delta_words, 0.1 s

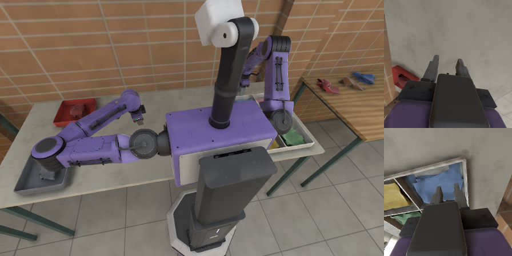R 349 740 960, 4 100 1, -15 -1 99, 30. L -265 709 664, -6 94 34, 35 34 -87, 44. Base. Camera 1667, 2 76 65, 100 -3 0

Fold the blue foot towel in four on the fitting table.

R left 7 tipnear 1 ccw 3 tipleft 2 L right 0 B500500500
